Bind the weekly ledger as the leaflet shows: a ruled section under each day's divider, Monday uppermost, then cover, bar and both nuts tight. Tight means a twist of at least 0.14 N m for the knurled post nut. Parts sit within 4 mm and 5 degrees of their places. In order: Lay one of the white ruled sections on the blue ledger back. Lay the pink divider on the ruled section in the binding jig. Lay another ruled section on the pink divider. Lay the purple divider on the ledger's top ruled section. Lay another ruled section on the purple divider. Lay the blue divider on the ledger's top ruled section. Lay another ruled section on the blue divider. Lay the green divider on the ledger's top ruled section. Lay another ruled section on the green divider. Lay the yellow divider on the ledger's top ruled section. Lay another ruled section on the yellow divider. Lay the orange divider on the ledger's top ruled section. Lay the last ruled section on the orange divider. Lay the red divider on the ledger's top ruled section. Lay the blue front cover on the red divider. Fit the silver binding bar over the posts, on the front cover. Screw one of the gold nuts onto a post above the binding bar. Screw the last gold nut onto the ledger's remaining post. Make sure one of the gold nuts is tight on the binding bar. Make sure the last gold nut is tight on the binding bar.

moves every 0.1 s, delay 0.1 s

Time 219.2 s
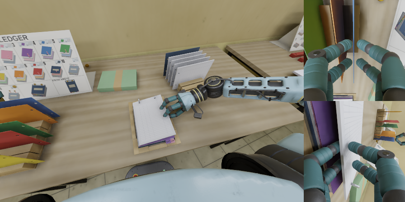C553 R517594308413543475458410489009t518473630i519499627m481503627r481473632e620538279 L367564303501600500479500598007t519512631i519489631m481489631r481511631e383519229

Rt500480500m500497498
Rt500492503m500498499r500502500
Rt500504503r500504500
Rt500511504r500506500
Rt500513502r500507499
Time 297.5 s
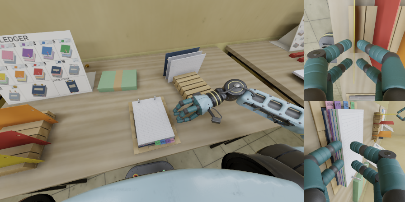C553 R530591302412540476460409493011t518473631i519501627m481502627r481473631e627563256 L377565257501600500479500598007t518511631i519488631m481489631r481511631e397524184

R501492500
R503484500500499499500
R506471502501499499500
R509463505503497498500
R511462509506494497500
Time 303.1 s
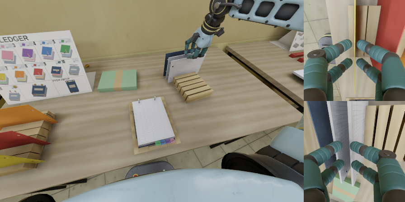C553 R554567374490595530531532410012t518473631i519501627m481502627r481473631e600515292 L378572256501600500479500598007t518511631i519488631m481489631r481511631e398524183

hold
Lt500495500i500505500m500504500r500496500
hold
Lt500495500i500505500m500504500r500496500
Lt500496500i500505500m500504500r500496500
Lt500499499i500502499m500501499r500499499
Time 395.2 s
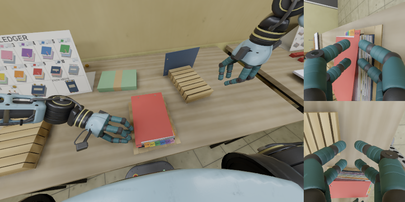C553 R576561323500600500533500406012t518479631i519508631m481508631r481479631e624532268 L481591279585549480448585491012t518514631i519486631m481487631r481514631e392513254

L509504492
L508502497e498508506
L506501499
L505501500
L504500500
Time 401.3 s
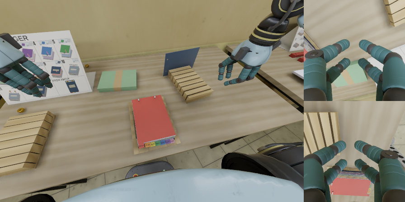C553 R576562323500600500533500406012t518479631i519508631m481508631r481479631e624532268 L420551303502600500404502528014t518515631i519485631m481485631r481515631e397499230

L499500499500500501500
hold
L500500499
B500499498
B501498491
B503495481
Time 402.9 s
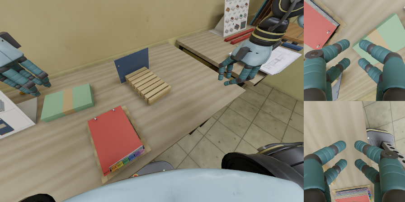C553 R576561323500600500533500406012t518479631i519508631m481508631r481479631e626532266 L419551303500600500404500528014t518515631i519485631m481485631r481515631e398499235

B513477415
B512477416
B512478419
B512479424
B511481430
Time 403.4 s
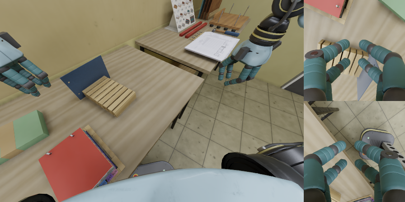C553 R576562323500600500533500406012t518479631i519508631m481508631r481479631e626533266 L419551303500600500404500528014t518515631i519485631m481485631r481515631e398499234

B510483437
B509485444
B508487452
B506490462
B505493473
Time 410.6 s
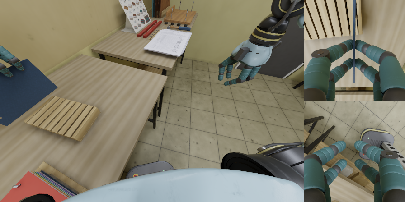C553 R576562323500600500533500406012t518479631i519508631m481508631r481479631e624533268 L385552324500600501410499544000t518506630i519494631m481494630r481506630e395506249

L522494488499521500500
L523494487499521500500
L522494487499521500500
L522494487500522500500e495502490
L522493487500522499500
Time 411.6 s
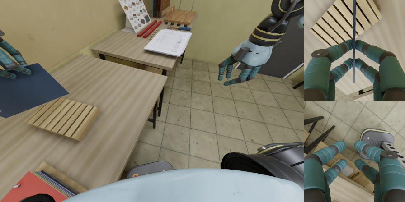C553 R576562323500600500533500406012t518479631i519508631m481508631r481479631e624532268 L402547315500600501450499587000t518506630i519494631m481494630r481506630e392506240

L521494488499521500500
L520495488499520500500
L517496490499516500500
L513497492500512500500
L508498495
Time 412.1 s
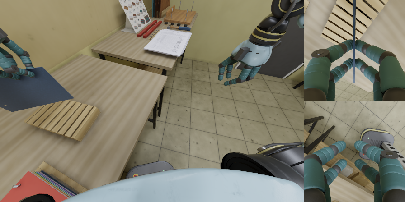C553 R576562323500600500533500406012t518479631i519508631m481508631r481479631e624532268 L409545311500600500473500596000t518506630i519494631m481494630r481506630e392505238

hold
Lt501479487i500534474r500468476
hold
hold
B499500502
B498502509
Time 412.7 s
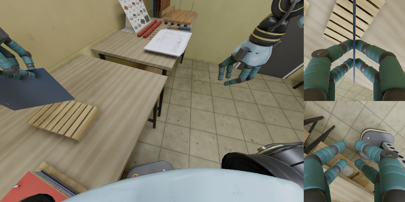C553 R576562323500600500533500406012t518479631i519508631m481508631r481479631e624532268 L410545311500600500476500597000t519506630i519494631m481494630r481506630e392505238

B496503519
B494505530
B491507540
B489509550
B487510558
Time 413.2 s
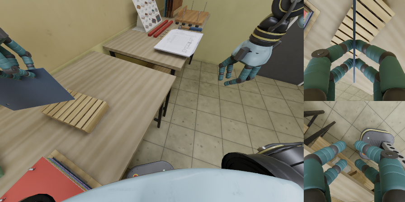C553 R576562323500600500533500406012t518479631i519508631m481508631r481479631e624533268 L410545311500600500476500597000t519506630i519494631m481494630r481506630e392505238

B485511566
B484512572
B483512578
B482513581
B481513584
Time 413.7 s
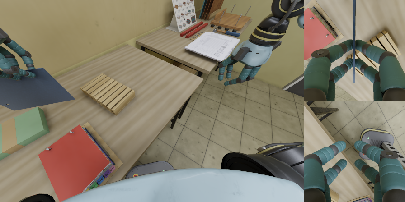C553 R576562323500600500533500406012t518479631i519508631m481508631r481479631e624532268 L410545311500600500476500597000t519506630i519494631m481494630r481506630e392505238

Lt500480488 B480514585
B480514585
B481514583
B482513580
B483512576
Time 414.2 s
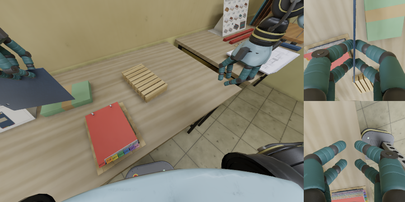C553 R576561323501600500533500406012t518479631i519508631m481508631r481479631e624532268 L410545311500600500476500597000t519506630i519494631m481494630r481506630e393505238

B484511571
B486510564
B488509556
B490508547
B491507538
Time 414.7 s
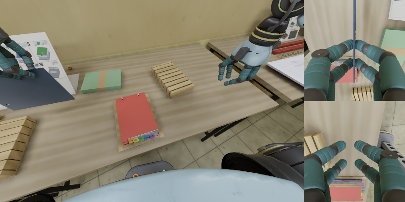C553 R576561323501600500533500406012t518479631i519508631m481508631r481479631e624532269 L410545311500600500476500597000t519506630i519494631m481494630r481506630e393505238

B494505528
B496503517
B499501507
hold
hold
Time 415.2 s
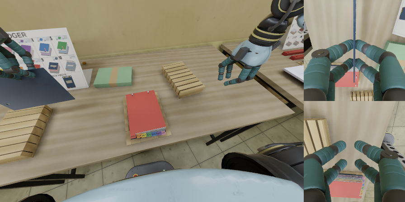C553 R576562323500600500533500406012t518479631i519508631m481508631r481479631e624532269 L410545311500600500476500597000t519506630i519494631m481494630r481506630e392505238

hold
hold
hold
L501500499500502500500
L502500500500505500500
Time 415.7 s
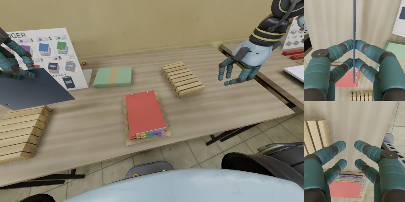C553 R576562323500600500533500406012t518479631i519508631m481508631r481479631e624533268 L410545311500600500476500597000t519506630i519494631m481494630r481506630e392505238

L504500500500510500500
L506499500500514500500
L507499500500518500500
L508499500500520500500
L507500501500521500500
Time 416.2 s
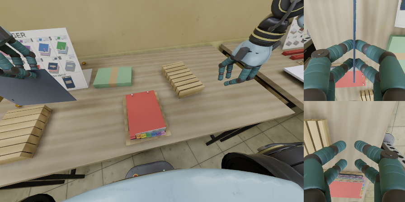C553 R576562323500600500533500406012t518479631i519508631m481508631r481479631e624532268 L412545312500600500495500600000t519506630i519494631m481494630r481506630e392506239

L507500501500521500500
L507500501500521500500
L508499501500521500500
L508499501501521500500
L508500501501521500500
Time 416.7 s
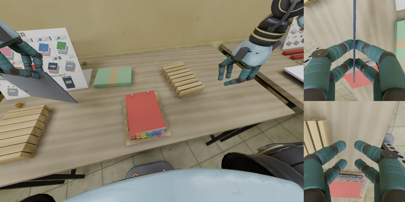C553 R576562323500600500533500406012t518479631i519508631m481508631r481479631e624532268 L415545313500600500524500597000t519506630i519494631m481494630r481506630e393506241

L508500501500521500500
L508500501500521500500
L508500501500521500500
L508500500500521500500
L507500500500521500500
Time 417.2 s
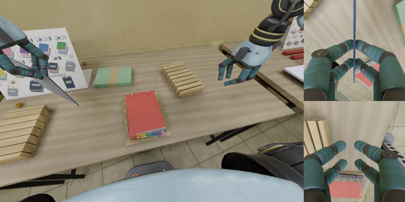C553 R576562323500600500533500406012t518479631i519508631m481508631r481479631e624532268 L418546314500600500551500586000t519506630i519494631m481494630r481506630e393506243

L507499500500521500500e499504506
L507499501500521500500
L507499501500521499500
L507500501500521499500
L508500501501521499500
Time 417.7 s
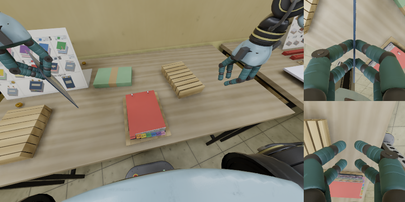C553 R576561323500600500533500406012t518479631i519508631m481508631r481479631e624532268 L421546314500600500573500568000t519506630i519494631m481494630r481506630e393507245

L510502499502519498500
L514503498503517495500
L518505495504514490500
L523507493505511486500
L526509491506509483500t499480489i501534474m501533476r501468476
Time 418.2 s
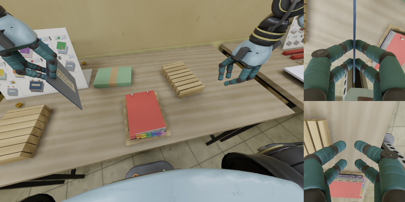C553 R576562323500600500533500406012t518479631i519508631m481508631r481479631e624532268 L428547314509600503587491549000t519506630i519494631m481494630r481506630e391509244

L528511490506508482500
L529511489506507481500
L530511489506507480500
L531510489506507480500
L531510489506507480500
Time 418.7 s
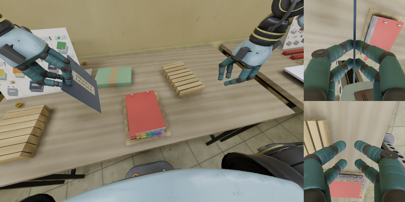C553 R576561323500600500533500406012t518479631i519508631m481508631r481479631e624532268 L440552311533594508586466538000t518506630i519494631m481494630r481506630e385516240

L531511489506507480500
L530511489506506480500
L529511489506506480500
L529511489506506480500
L527512489505504479500
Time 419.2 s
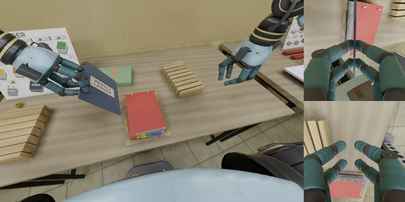C553 R576561323500600500533500406012t518479631i519508631m481508631r481479631e624532268 L452556307557581511577442527000t518506630i519494631m481494630r481506630e381525237

L525513489505502479500
L522514489504500478500
L520515489504499478500
L519515490503499478500
L518515490503499479500
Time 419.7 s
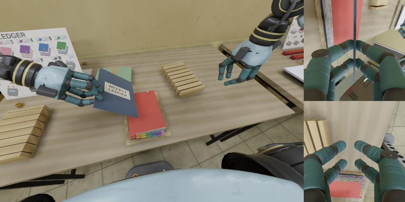C553 R576561323500600500533500406012t518479631i519508631m481508631r481479631e624532268 L462562303578561514557421522000t518506630i519494630m481494630r481506630e377536232

L518515490503498479500
L518515489503498478500
L519515489503498478500
L519514489503498478500
L519514489504498479500
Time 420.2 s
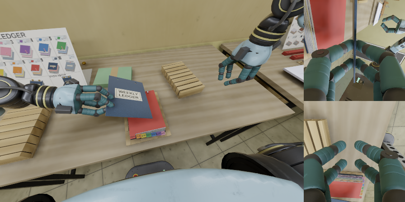C553 R576561323500600500533500406012t518479631i519508631m481508631r481479631e624532268 L470567300592535518531407520000t518506630i519494630m481494630r481506630e376545227

L518514490504498479500
L516516491503498480500e500503506
L514519493503499482500
L512522496502499484500e501494522
L510524498503498487500
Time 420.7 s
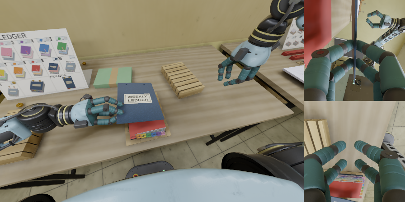C553 R576562323500600500533500406012t518479631i519508631m481508631r481479631e624533268 L477574297598509520505401516000t517506630i519494630m481494630r481506630e375548229

L508521499502498490500
L505517500502498493500
hold
hold
hold
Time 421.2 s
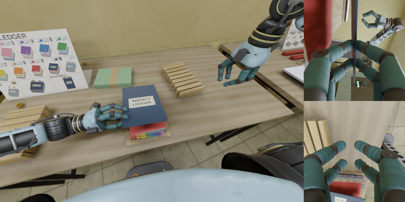C553 R576563323500600500533500406012t518479631i519508631m481508631r481479631e624533268 L479581297598499522495401514000t517506630i519494630m481494630r481506630e376546237

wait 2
L500502500
L500505500499500499500
L501510501
L501513501498500499500
L501514501
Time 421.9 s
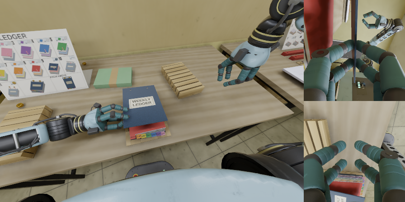C553 R576563323500600500533500406012t518479631i519508631m481508631r481479631e624533268 L479583297598498522495401515000t517506630i519494630m481494630r481506630e377545240

L501512500
L501507499499500500500t501480488i500533475m500533475r500467475
hold
hold
hold
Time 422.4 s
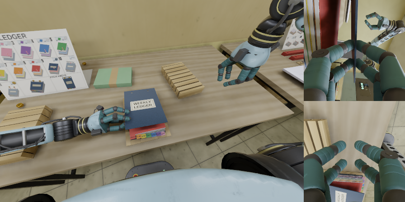C553 R576563323500600500533500406012t518479631i519508631m481508631r481479631e624533268 L479586297597498522494402517000t518506630i519494630m481494630r481506630e378544244

hold
L500499499500500499500
hold
L500500499500499499500
L500503499e502496506
L500505499499499499500
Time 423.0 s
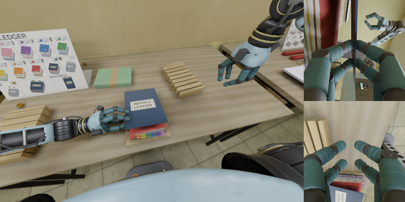C553 R576563323500600500533500406012t518479631i519508631m481508631r481479631e624533268 L480586298597498523493402518000t518506630i519494630m481494630r481506630e378544244

L500505499e504494510
L500504499
hold
hold
hold
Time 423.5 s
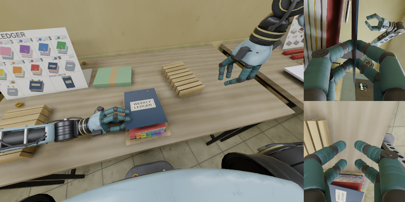C553 R576561323500600500533500406012t518479631i519508631m481508631r481479631e624532268 L480587298597497523493402518000t518507630i519495630m481494630r481506630e379541247

hold
L499500500499500500500e502496504
L499499500i500532476
L499498500497501500500e503490506
L499498500497500500500
L499498500497500500500
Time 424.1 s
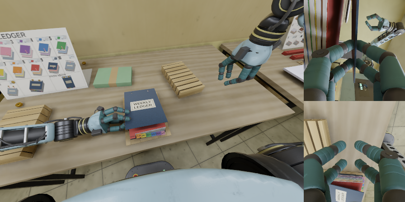C553 R576561323500600500533500406012t518479631i519508631m481508631r481479631e624532269 L479587298597498523493402520000t518507630i519495630m481494630r481506630e379539248

L499499500497500500500
hold
hold
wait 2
L500501500
L500502500t501479488i500531477
